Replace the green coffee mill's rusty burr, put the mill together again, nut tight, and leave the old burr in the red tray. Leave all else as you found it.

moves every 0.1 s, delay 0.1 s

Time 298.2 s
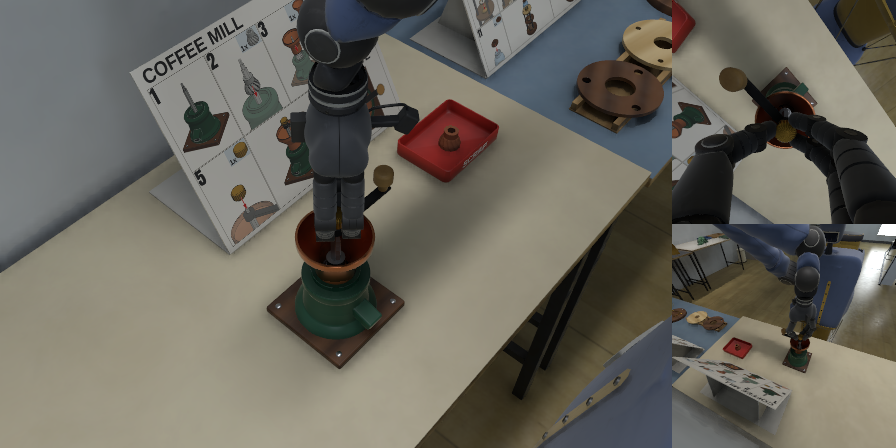C550 R500666394500600500502500400014t500480676i515515677m485518678e582549461

hold
hold
R500498497500504500500
R500498497500508500500e501500500
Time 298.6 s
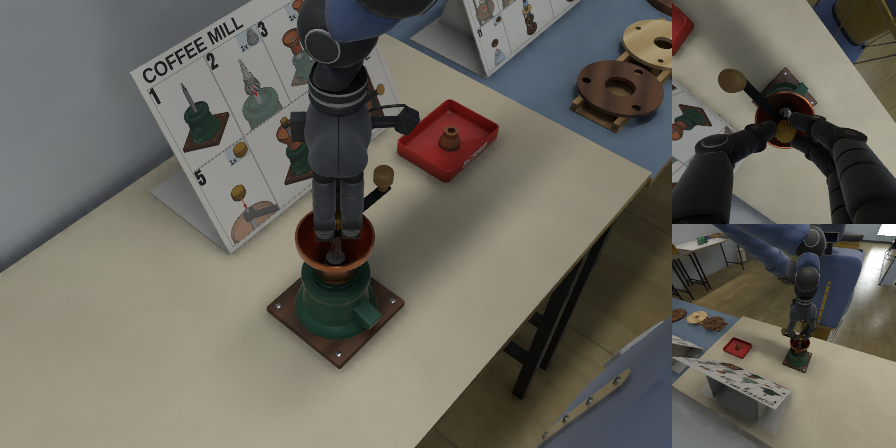C550 R500666394500600500501500400014t500480676i515515677m485519678e582549461

R500498497500509500500
R500498497500510500500
R500498497500510500500
R500498496500509500500
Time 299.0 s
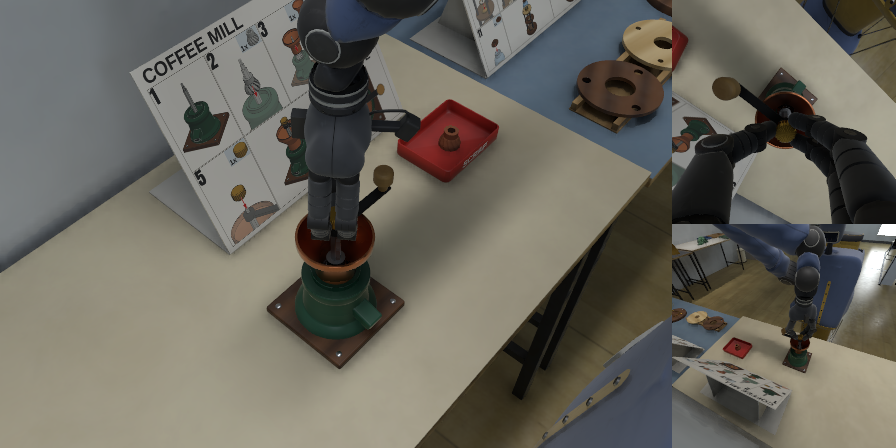C550 R500666394500600500487500401014t500480676i515515677m485519678e582549461

hold
R500498497500502500500
hold
hold
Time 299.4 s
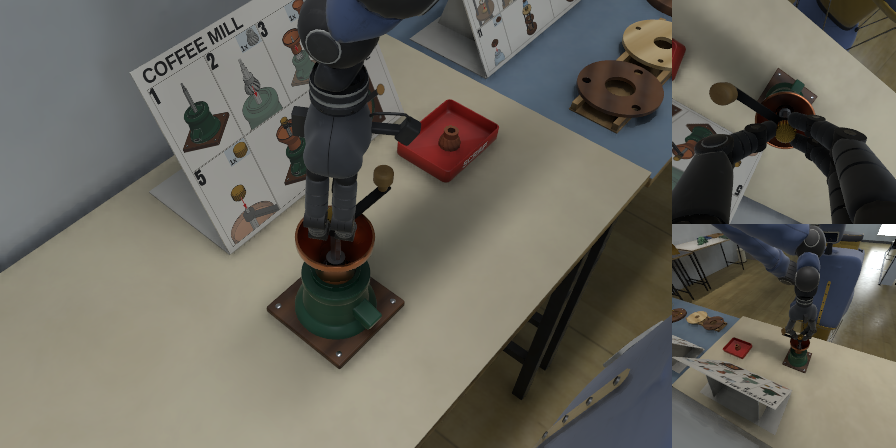C550 R500666394500600500481500402014t500480676i515514677m485519678e582549461

R500498497500505500500
R500498497500508500500
R500499497500509500500
R500499497500510500500
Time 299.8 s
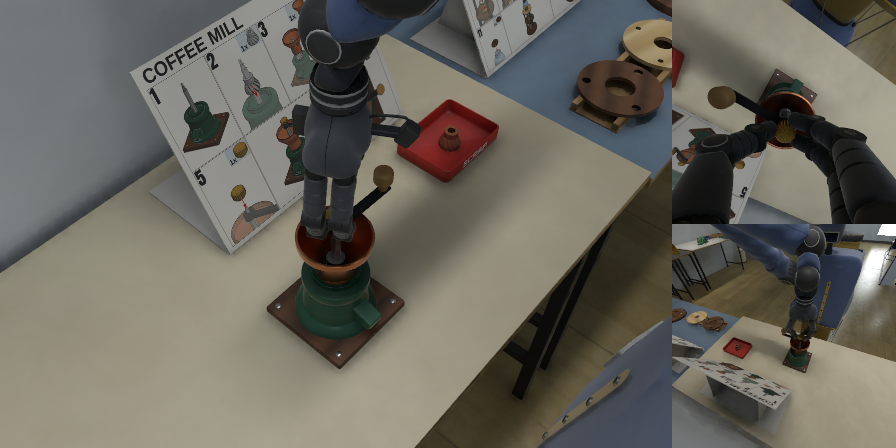C550 R500666394500600500475500403014t500480676i515514677m485519678e582550462

R499498497500510500500e501501501
R499498497500509500500
R499498497500506500500
Ri500491496m500479491
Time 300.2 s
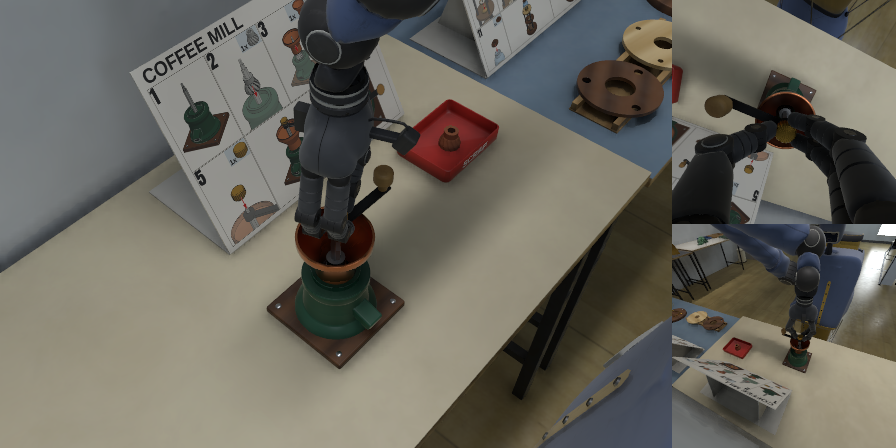C550 R500666394500600500462500408014t500480676i515514677m485520678e582550462

hold
hold
R499498497500505500500
R499498497500508500500
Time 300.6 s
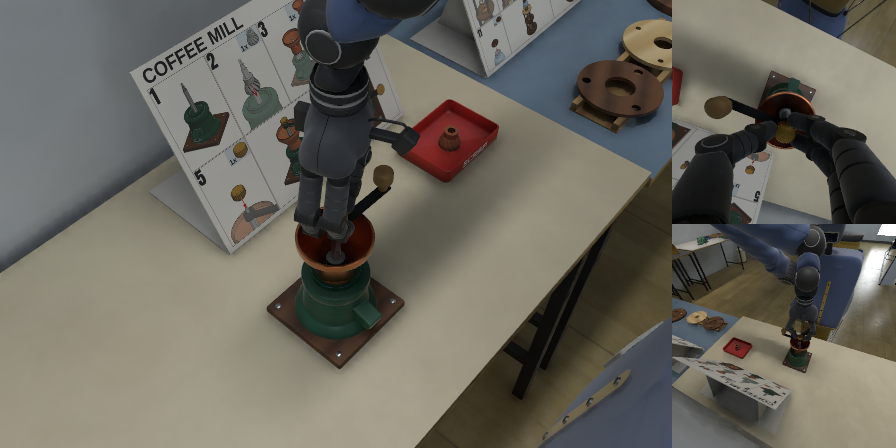C550 R500666394500600500460500408014t500480676i515514677m485520678e582550462

R499498497500509500500
R499498497500509501500
R498498498500509501500i500493498m500477491
R498498498500508500500
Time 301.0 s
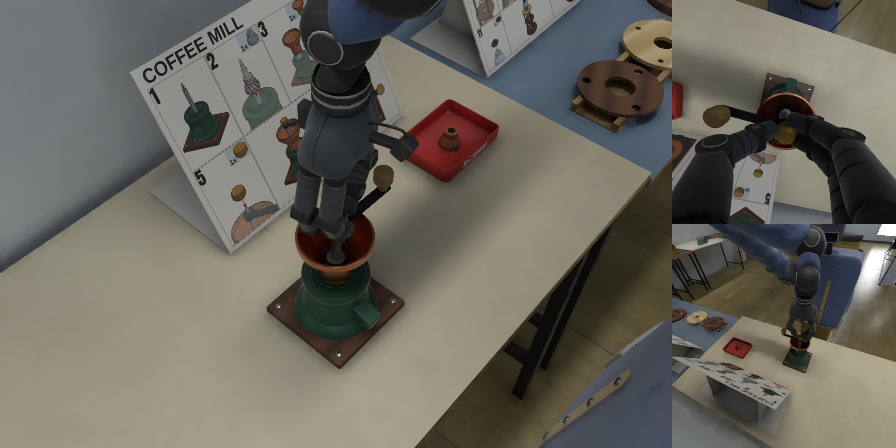C550 R500666394500600500449500414014t500480676i515512676m485521678e582551462

R498499498500505500500
hold
R498498499500501500500
hold
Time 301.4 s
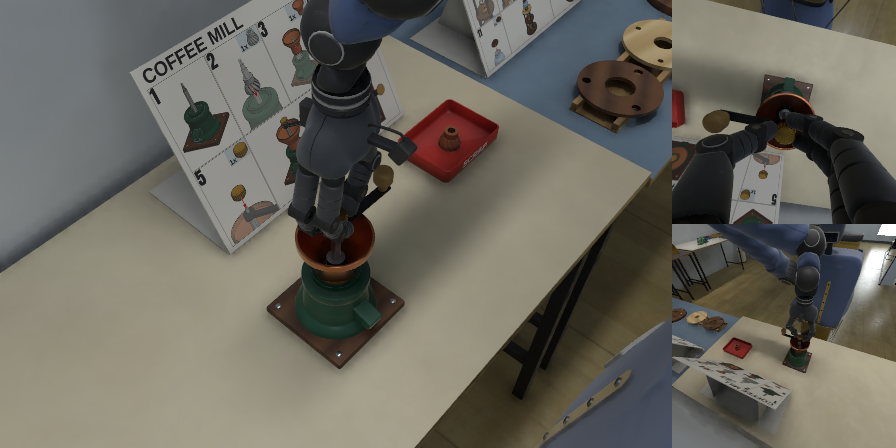C550 R500666394500600500444500417013t500480676i515511677m485521678e582551463

Rt500518492i500497498m500482493
Rt500506498i500499499m500494498
R498497498t500499500i500501500m500501500
Rt500498500i500502500m500502500
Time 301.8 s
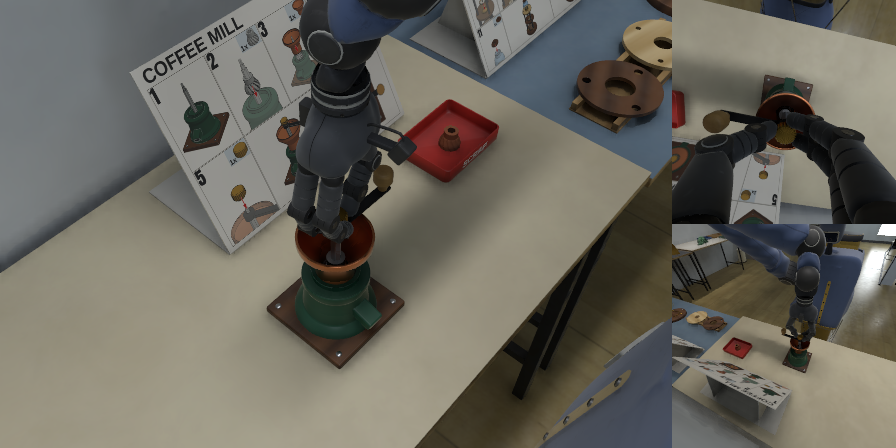C550 R500666394500600500444500417015t500479676i515512677m485522678e582551463

Rt500497500i500503500m500503500
Rt500497499i500504500m500504500
Rt500489499i500518500m500510499
Rt500488500i500519501m500507500
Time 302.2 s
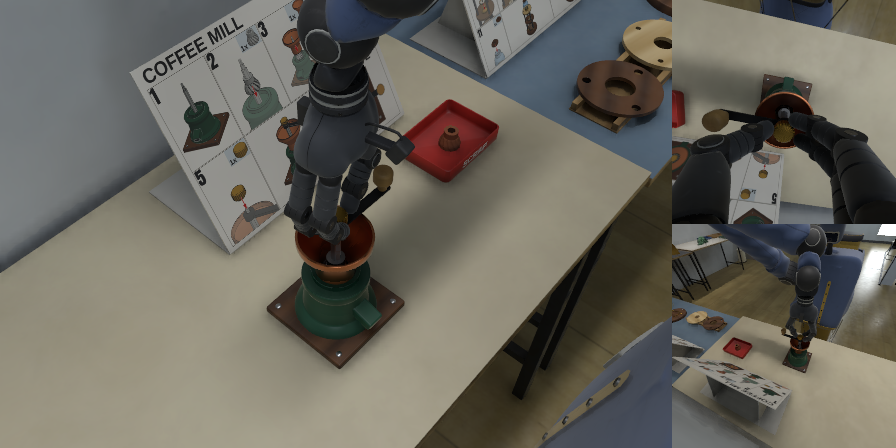C550 R500665394500600500443500418024t500475676i515516677m485525678e581551463

Rt500494500i500513501m500505500
Ri500504500
hold
hold
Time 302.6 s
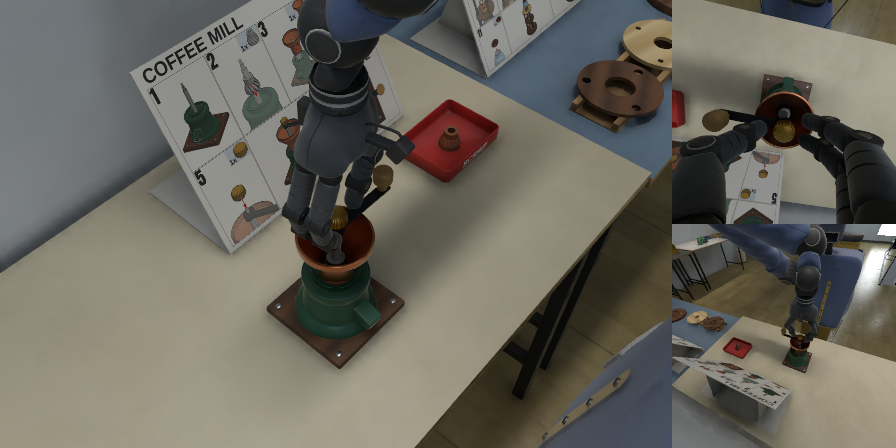C550 R500665394500600500443500418043t500466676i515532678m485531678e581551463

R500495499
R501490499i500500501e507494497
R501485498
R501483498
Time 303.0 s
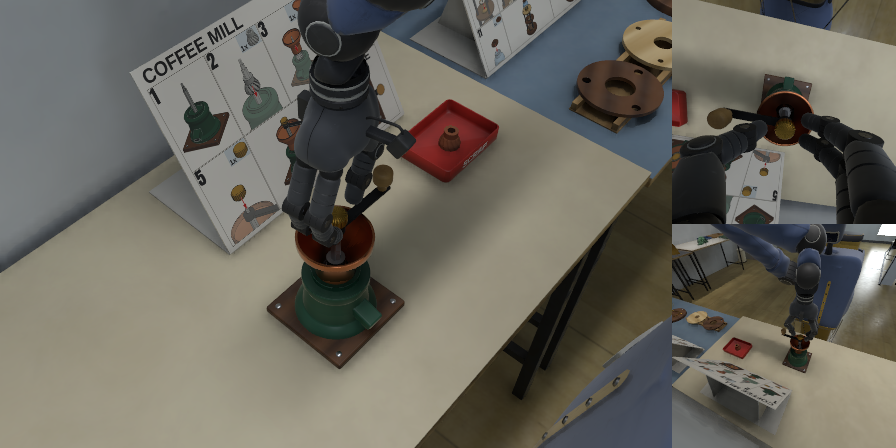C550 R500663394500600500443500418043t500466676i515532678m485531678e583550462

R500480499
R500478499
R501474498
R501472497e512488492
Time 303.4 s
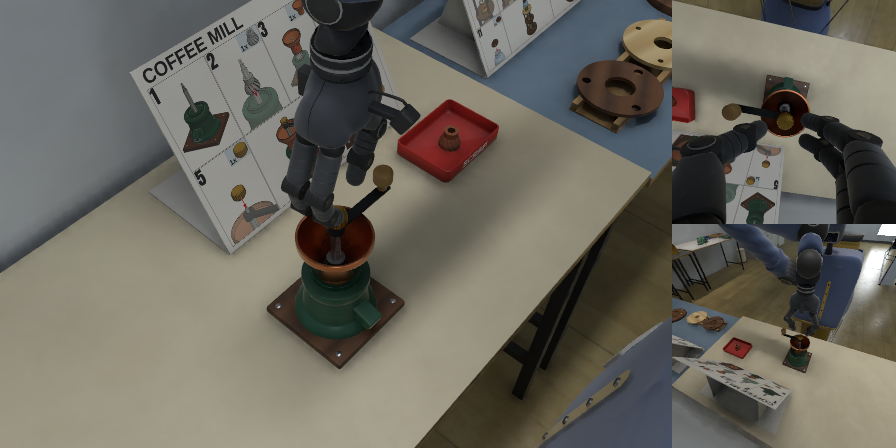C550 R500654394500600500443500418043t500466676i515532678m485531678e587546460

R500471498e512487490
R500472498e510489491
R499475498e509489491
R499478498e512484486
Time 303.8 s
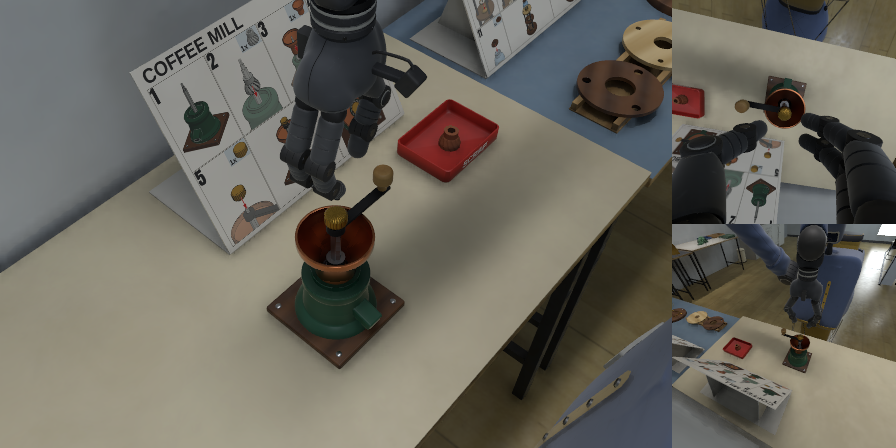C550 R501641394500600500443500418043t500466676i515532678m485531678e592541456

R500482498e514481482
R500484498e512486486
R500491498
hold
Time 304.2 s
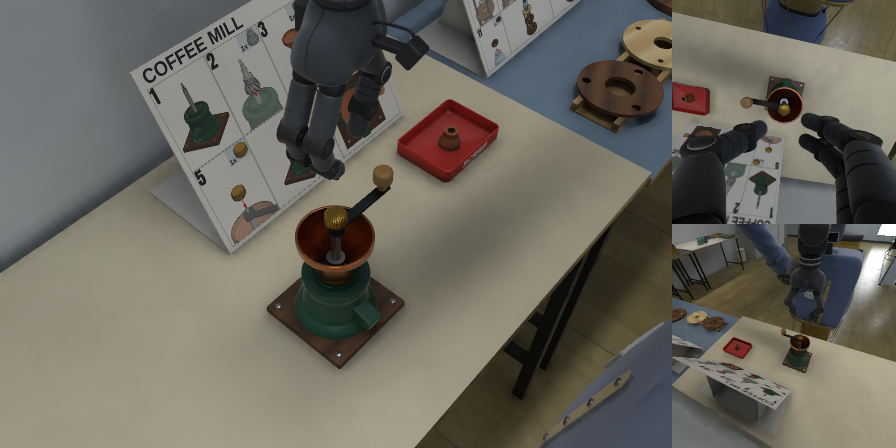C550 R500634393500600500443500418043t500466676i515532678m485531678e597533449

hold
hold
R497498492t500496501i500505500m500505500
R493497486t500488501i500513500m500513500
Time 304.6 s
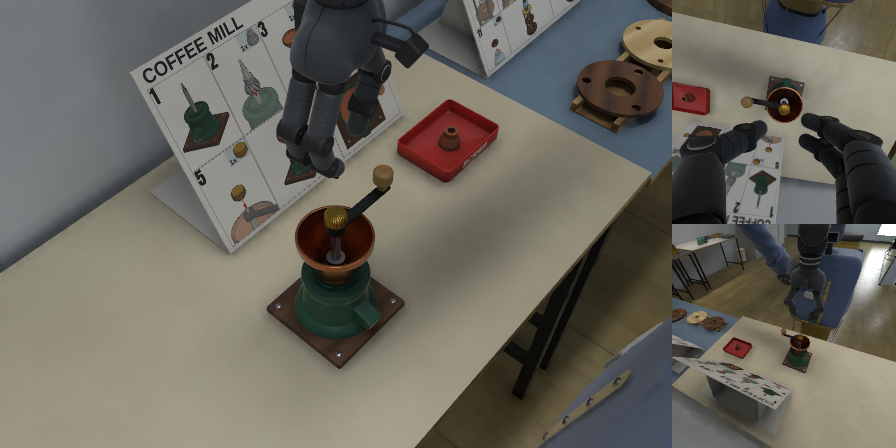C550 R500634393500600500443500418043t500466676i515532678m485532678e597533449

R491498483t500480500i500521500m500521500
R492498483t500475500i500525500m500525500
R493498484t500473500i500527500m500527500
R493497484t500474499i500526499m500525499
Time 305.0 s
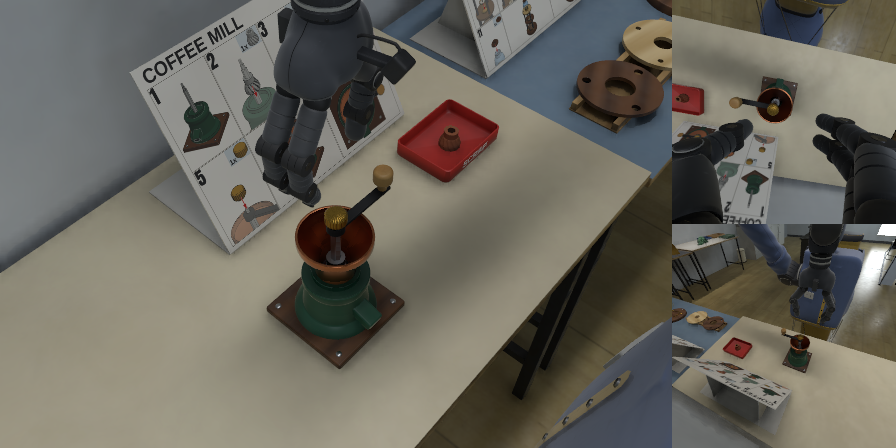C550 R497634387500600500443500418090t500443677i515555679m485555679e592532446

R493497483t500473499i500527499m500522500e491497492
R493498482t500478499i500521499m500523499
R493498483t500488500
R492498483i500505500
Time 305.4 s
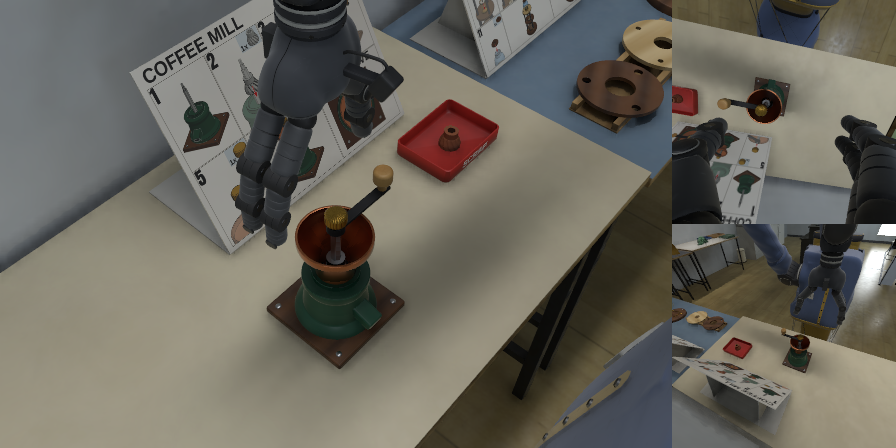C550 R494633380500600500443500418152t500411676i515587678m485587678e587531442

R492498483t500498500i500502500m500501500
R492497483t500499500
R493497483
R493498483
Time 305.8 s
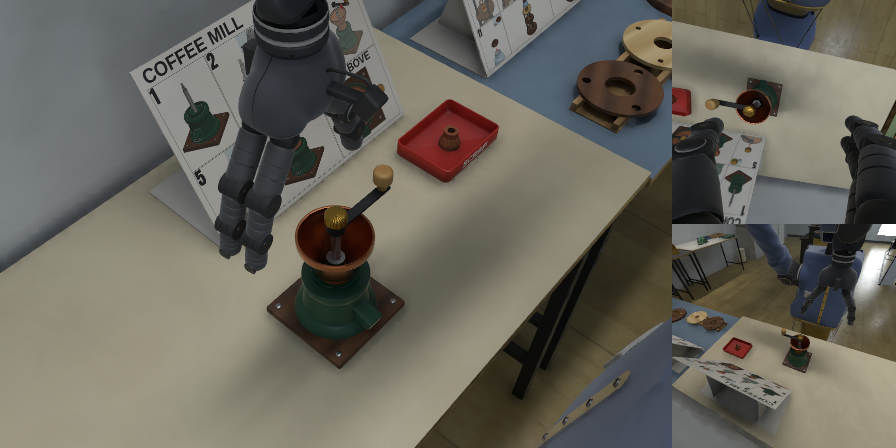C550 R490632374500600500443500418152t500408677i515591678m485591678e582530438

R492498484e491498491
R492497484
R493497486
R495499488
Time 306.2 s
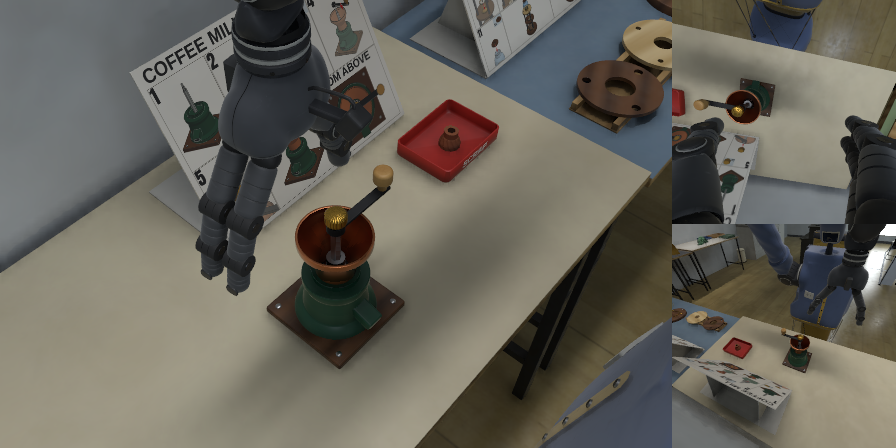C550 R487632366500600500443500418152t500408677i515591678m485591678e577529433

R497499492
hold
hold
hold
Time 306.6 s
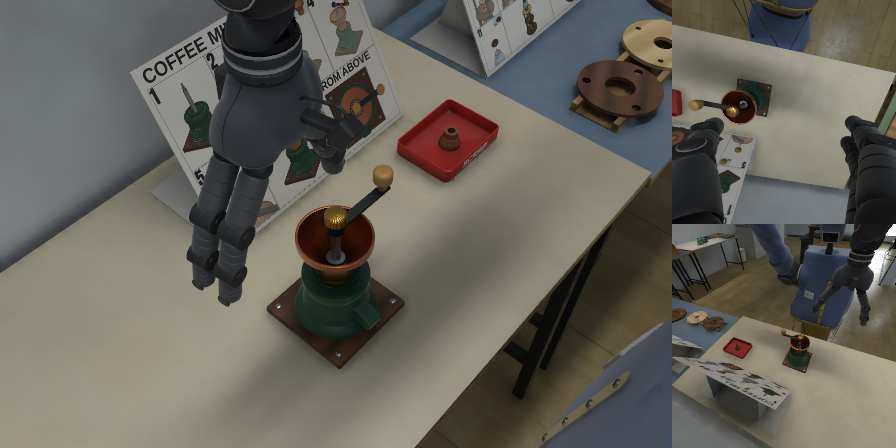C550 R486631364500600500443500418152t500408677i515591678m485591678e575529432

hold
hold
hold
hold
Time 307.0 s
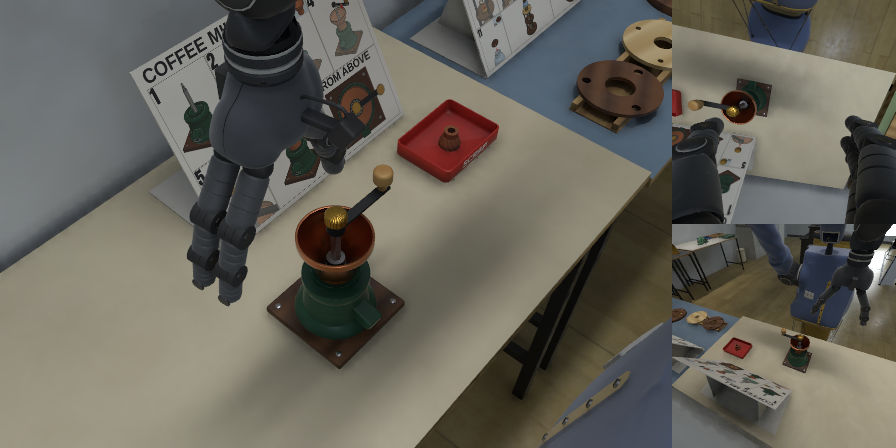C550 R486631364500600500443500418152t500408677i515591678m485591678e575529432

hold
hold
hold
hold
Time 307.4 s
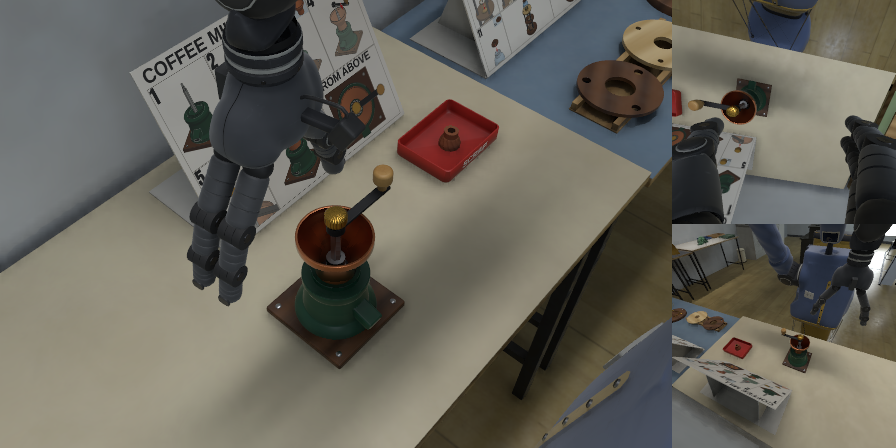C550 R486631364500600500443500418152t500408677i515591678m485591678e575529432

hold
hold
hold
hold
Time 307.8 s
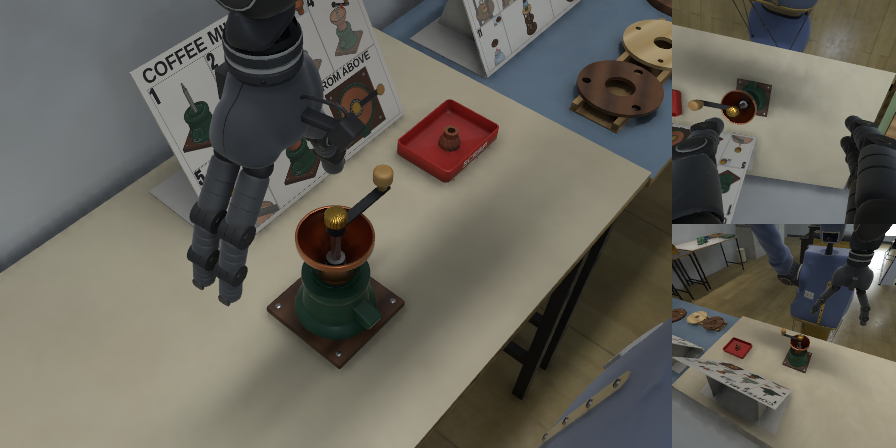C550 R486631364500600500443500418152t500408677i515591678m485591678e575529432

done
